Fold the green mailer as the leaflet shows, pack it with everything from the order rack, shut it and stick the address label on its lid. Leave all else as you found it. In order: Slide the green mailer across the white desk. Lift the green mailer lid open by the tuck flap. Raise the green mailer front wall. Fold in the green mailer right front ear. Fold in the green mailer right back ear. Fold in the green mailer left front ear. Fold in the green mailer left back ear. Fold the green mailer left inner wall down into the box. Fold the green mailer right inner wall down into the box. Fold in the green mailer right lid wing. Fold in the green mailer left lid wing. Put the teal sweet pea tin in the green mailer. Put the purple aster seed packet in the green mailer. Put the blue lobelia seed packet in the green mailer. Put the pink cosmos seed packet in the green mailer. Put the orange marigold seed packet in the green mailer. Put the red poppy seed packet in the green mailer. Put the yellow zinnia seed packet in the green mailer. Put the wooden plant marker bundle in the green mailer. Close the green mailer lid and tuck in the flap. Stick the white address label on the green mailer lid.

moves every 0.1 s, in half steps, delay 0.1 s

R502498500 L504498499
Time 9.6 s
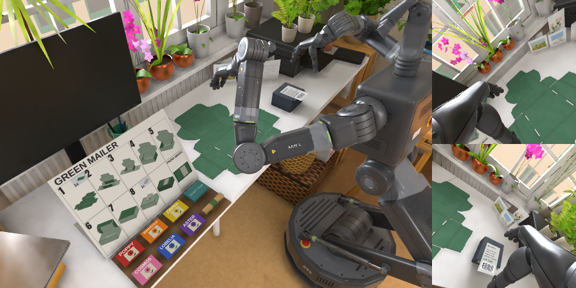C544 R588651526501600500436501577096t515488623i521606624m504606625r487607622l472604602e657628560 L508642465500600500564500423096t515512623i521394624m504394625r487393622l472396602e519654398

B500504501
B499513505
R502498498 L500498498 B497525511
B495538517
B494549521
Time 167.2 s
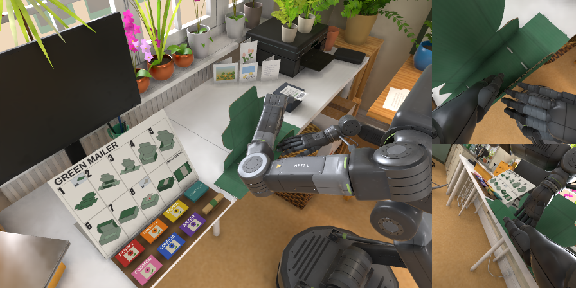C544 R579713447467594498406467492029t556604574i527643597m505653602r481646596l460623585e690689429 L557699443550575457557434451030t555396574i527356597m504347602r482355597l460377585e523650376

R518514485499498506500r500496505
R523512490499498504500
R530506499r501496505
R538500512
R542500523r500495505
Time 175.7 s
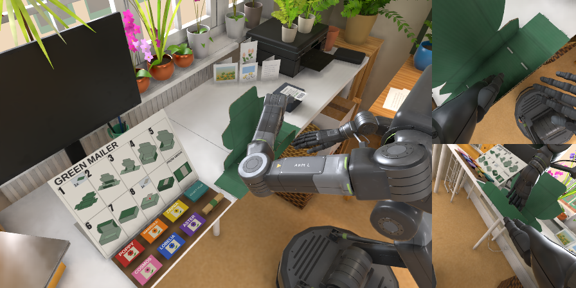C544 R597714454480598502403480514029t556604574i527643597m504653602r482645597l460623585e707679442 L557699443550575457557434451030t555396574i527356597m504347603r482355597l460377585e523650376

hold
R507500503 Lm500517515
R528502512500502502500 Lm500516515
R550506520500506502500
R562508522503506504500 Lm499516514
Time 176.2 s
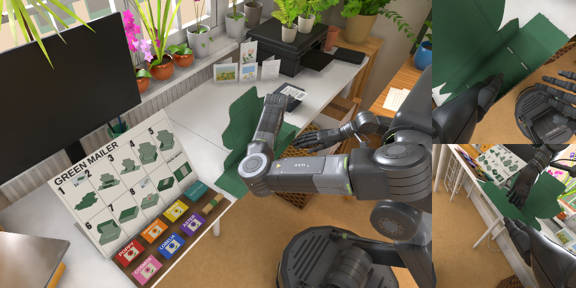C544 R600714456479598503403479514030t556604574i527643597m504653602r482645597l460623585e712675442 L557699443550575457557434451030t555396574i527356597m504347603r482355597l460377585e523650376

R560508522503506504500
R559510523 Lm500516514
R550508520500504502500
R529504514 Lm500517515
hold
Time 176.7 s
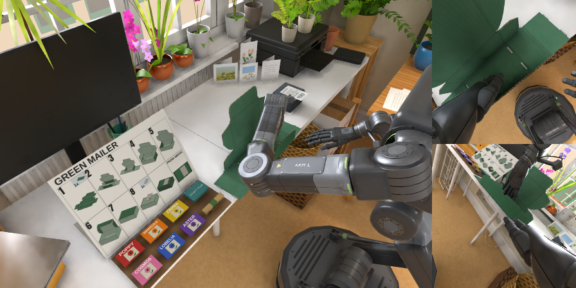C544 R614716461477597504405476518029t556604574i527643597m504653602r482645597l460623585e725663443 L557699443550575457557434451030t555396574i527356597m504346602r482355597l460377585e523650376

hold
hold
hold
Lm500517515
R498500500 L508518487493500495500
L510516486503500506500
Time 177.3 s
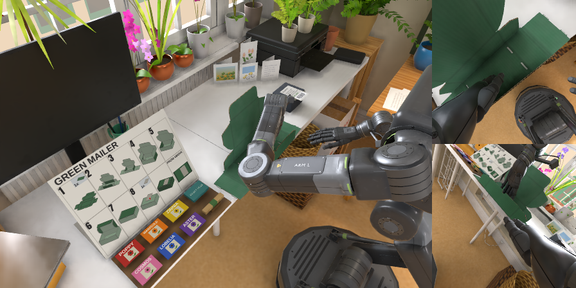C544 R614716461477597505405476518029t556604574i527643597m504653602r482645597l460623585e724663443 L557699443549576457558435451029t555396574i527356597m505348603r482355597l460377585e523650376

L512518484508500513500
L512522484510500513500m500514510
L512522486510500513500
L512522486512500512500m499506504
L510520486512500514500m500502501
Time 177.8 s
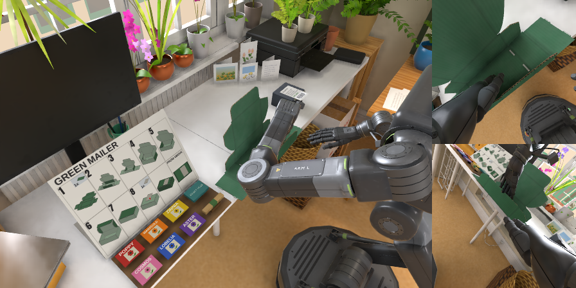C544 R614716461477597505405476518029t556604574i527643597m504653602r482645597l460623585e725663443 L559703441537587467566451443022t555396574i527356597m504361615r482355597l460377585e523652371

L510520488512500514500m500499500
L509520490512500514500m500498499
L505518491512500514500m500497498
L503516493510500513500m500496497
L501514496510500511500m500495496
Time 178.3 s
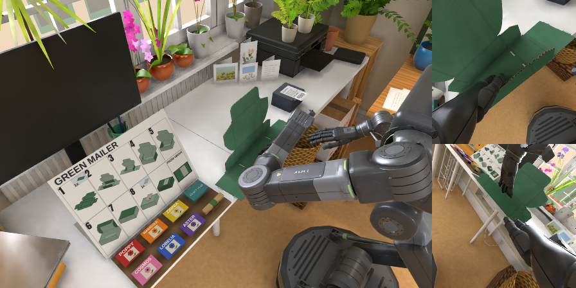C544 R614716461477597505405476518029t556604574i527643597m504653602r482645597l460623585e725663443 L560706439526594477571466439024t555396574i527356597m504359613r482355597l460377585e523655369

L502514498510500509500m500495496
L500512498508500509500m500494495
L500512498t501500500m500491491
L500512498m500494493
L500510498500500500500t499500500
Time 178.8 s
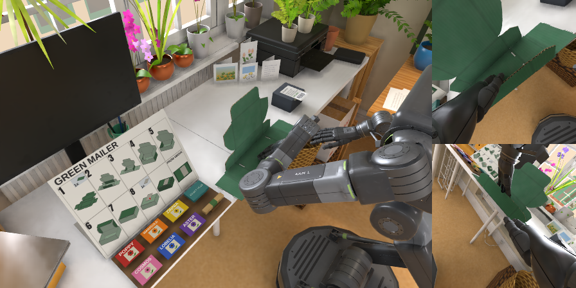C544 R614716461477597505405476518029t556604574i527643597m504653602r482645597l460623585e725663443 L561709439519597483573474437029t556396574i527356597m504348604r482355597l460377585e524657367

Lt499500500
Lm500500501
Lt501500501m500499500
Lt502501501
L498502500t499500501
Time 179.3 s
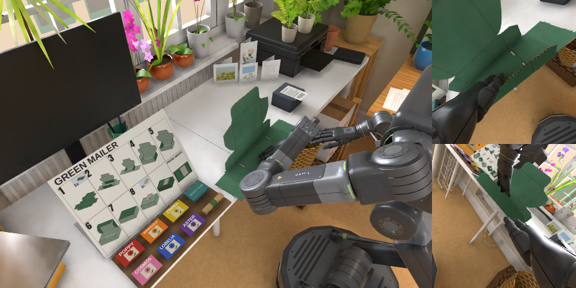C544 R614716461477597505405476518029t556604574i527643597m504653602r482645597l460623585e725663443 L561710439519597483574475437030t556396574i527356597m504346602r482355597l460377585e524657367

L498508500t499500500m500500499
L498512500m500502502
L500514498m500501500
L500514498t499499500
Lm500502502
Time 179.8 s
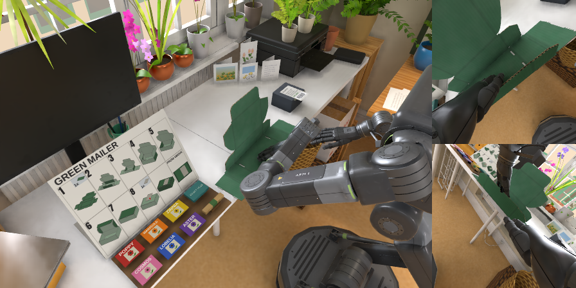C544 R614716461477597505405476518029t556604574i527643597m504653602r482645597l460623585e725663443 L561711439518597484574476437031t555396574i527356597m504345600r482355597l460377585e524658367

L498512498m501502502
L498510498497500496500t500500501
Lt501501500m501502503
L498510498m501501502
Lm501502503
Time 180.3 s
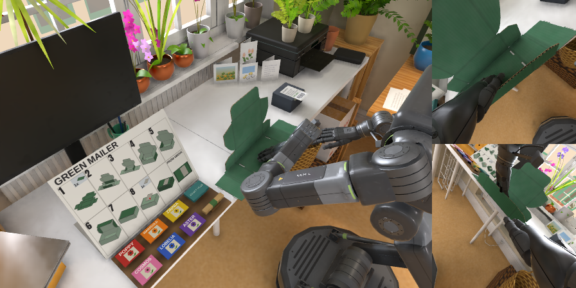C544 R614716461477597505405476518029t556604574i527643597m504653602r482645597l460623585e724663443 L561712439517597485574477437032t557397574i527356597m504344598r482355597l460377585e525658367

Lt499499500m502504505
L496510499t498499500
Lm502504506
L498510498t500501500m501505506
Lt501501500m501507508
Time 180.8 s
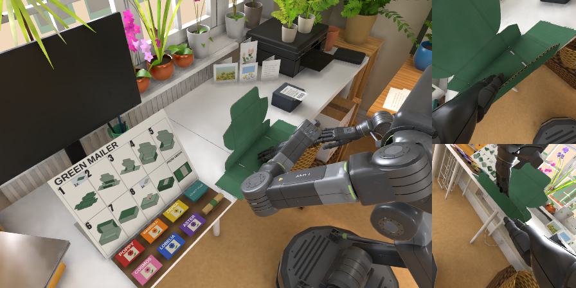C544 R614716461477597505405476518029t556604574i527643597m504653602r482645597l460623585e724663443 L561713439516598485574478437031t554396574i527356597m504343598r482355597l460377585e525658366

Lt499500500m501505507
Lt501500500m501508509
Lt500500501
L499514496497500494500t501500501m501507508
L499516496500500498500m501509510
L501520494502500502500m501509510
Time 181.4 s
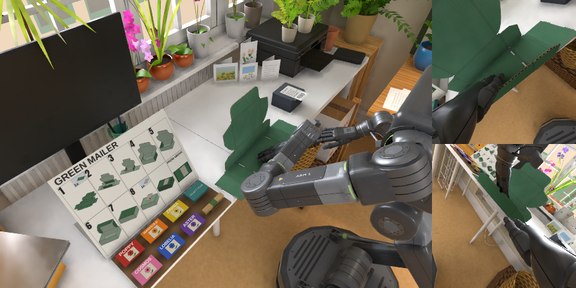C544 R614716461477597505405476518029t556604574i527643597m504653602r482645597l460623585e724663443 L560713439515598487575480437031t556396575i527356597m504344599r482355597l460377585e525659366

L501520494505502503500t501500500m501510511
L501520494505502503500
L501518494505500505500t502501500
L501516494503500504500t499500500m501509510
L503516493503500504500t500500499
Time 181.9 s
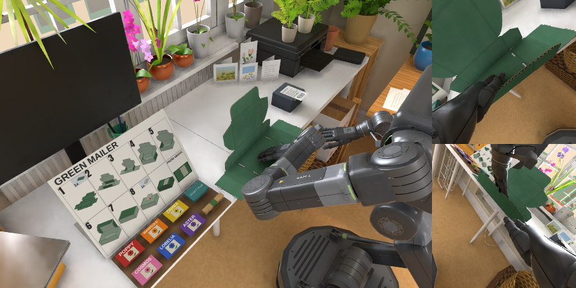C544 R614716461477597505405476518029t556604574i527643597m504653602r482645597l460623585e724663443 L560715439507600494576491435031t558397574i527356597m505347602r482355597l460377585e526661364

L501516496503500504500t499499500m501507507
L504516497501500504500t498499500m500507507
L502514498t499500500
Lt498499500
L499510496495500497500m500507506
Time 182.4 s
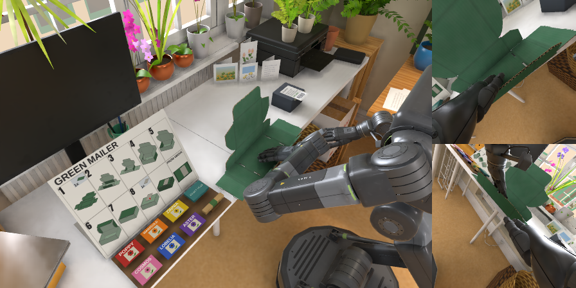C544 R614716461477597505405476518029t556604574i527643597m504653602r482645597l460623585e724663443 L560716439503600498576497435029t556396574i527356597m505348603r482355597l460377585e527662364

Lt499500501
Lm500506506
Lm501506506
hold
Lm501506506
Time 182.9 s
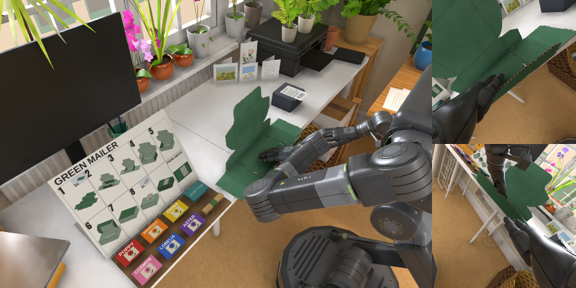C544 R614716461477597505405476518029t556604574i527643597m504653602r482645597l460623585e724663443 L560716439503600498576497435029t555396575i527356597m504348603r482355597l460377585e527662364

hold
L500508498493500493500
L499506496490500487500m501505505
L500500498485500482500
L498498498480500479500
L496496499476500476500
L496496501475500474500
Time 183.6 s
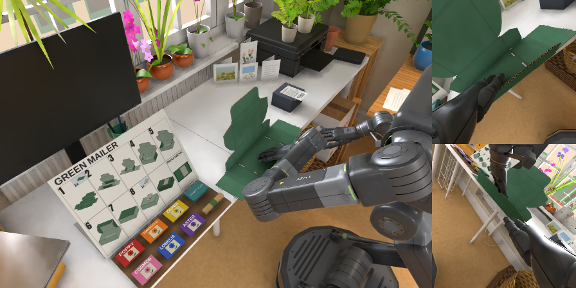C544 R614716461477597505405476518029t556604574i527643597m504653602r482645597l460623585e724663443 L561714439511599491575486435030t555396575i527356597m504346600r482355597l460377585e526660365

L492496501473500470500t500500499m501507508
L490500504472500468500t501500499
R496500501 L488502504472500466500m501507509
L490504504472502466500t501500500
L488508502472502468500m502510511
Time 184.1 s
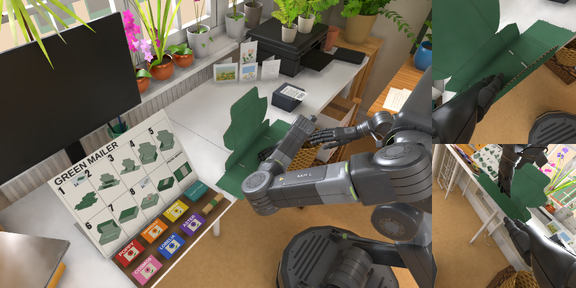C544 R615716461477597505405476518029t556604574i527643597m504653602r482645597l460623585e724663443 L561710440525595479572468438032t555396574i527356597m504343597r482355597l460377585e525658367

L488510500473500472500m503513514
L491514497475500474500m503513514
L493516497478500475500m503511512
L495518495m503511513
L497518492482502479500m503512513
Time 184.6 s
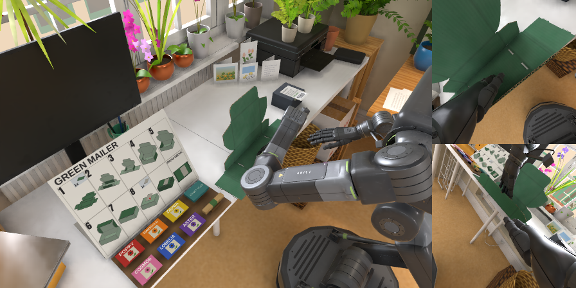C544 R614716461477597505405476518029t556604574i527643597m504653602r482645597l460623585e724663443 L559706441533590472569457442031t556396574i527356597m503344599r482355597l460377585e524656370

L499518492m503513513
Lm503511512
Lm503512512
Lm503513513
hold
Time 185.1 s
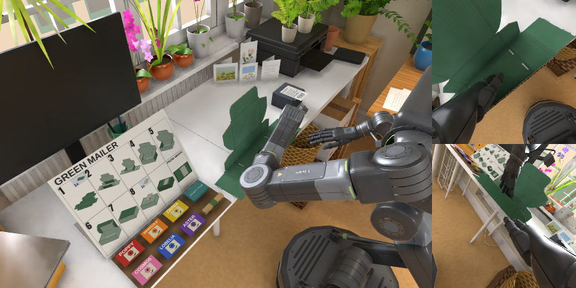C544 R614716461477597505405476518029t556604574i527643597m504653602r482645597l460623585e724663443 L559706441534589471568455442030t556396574i527356597m504345600r482355597l460377585e524655370

R496500501500500498500
R490498502499502496500 L503518491
R486496502499502494500 L503514491
R484494503499502494500 L503512491m503514513
R484496503499500492500
R486496502499500492500 L503514491m503514514
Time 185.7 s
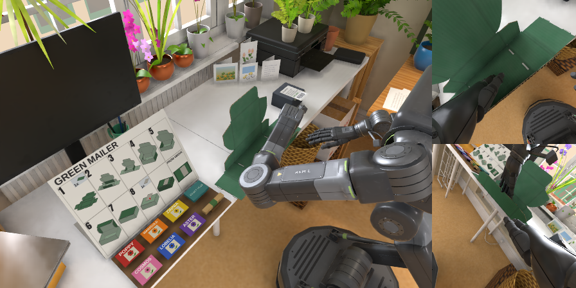C544 R613716462480598504404480519029t556604574i527643597m504653602r482645597l460623585e721667443 L558705441535588470567453442030t556396574i527356597m505346601r482355597l460377585e524655370

R486494500499500492500 L505512491m502514514
R484494501499500492500 Lm502515514
R484494501499502492500
R484496503499502494500 L505514493m501515514
R484494503499502494500
